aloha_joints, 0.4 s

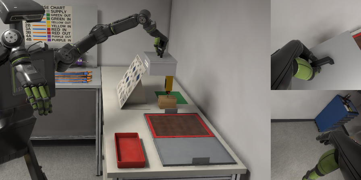R joints 92 42 -54 114 -110 109 -120, 461 -168 364, 0 0 -100, 100 0 0, 96, tips 15 -12 123, 21 106 124, 4 106 125, -13 107 122, -28 104 102. L joints 42 112 -22 82 81 -85 40, 300 694 392, 2 -3 -100, -50 -87 2, 0, tips 13 -38 124, 17 -49 125, 6 -45 63, -10 -43 56, -22 -42 51. Torso joints 467. Base. Camera 1309 -663 754, -62 71 -33, 74 67 5
[0.734, 1.948, -0.376, 1.432, 1.412, -1.491, 0.699, 0.00, 0.013, -0.038, 0.124, 0.017, -0.049, 0.125, 0.006, -0.045, 0.063, -0.010, -0.043, 0.056, -0.022, -0.042, 0.051, 1.605, 0.739, -0.944, 1.993, -1.914, 1.902, -2.086, 1.00, 0.015, -0.012, 0.123, 0.021, 0.106, 0.124, 0.004, 0.106, 0.125, -0.013, 0.107, 0.122, -0.028, 0.104, 0.102, 0.467, 0.000, 0.000, 0.000]

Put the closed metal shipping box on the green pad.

[0.587, 1.935, -0.205, 1.255, 1.407, -1.503, 0.576, 0.00, 0.022, -0.073, 0.105, 0.024, -0.016, 0.104, 0.006, -0.045, 0.063, -0.011, -0.042, 0.056, -0.022, -0.042, 0.051, 1.603, 0.744, -0.942, 1.995, -1.913, 1.901, -2.088, 1.00, 0.015, -0.012, 0.123, 0.021, 0.106, 0.124, 0.004, 0.106, 0.125, -0.013, 0.107, 0.122, -0.028, 0.104, 0.102, 0.467, 0.000, 0.000, 0.000]
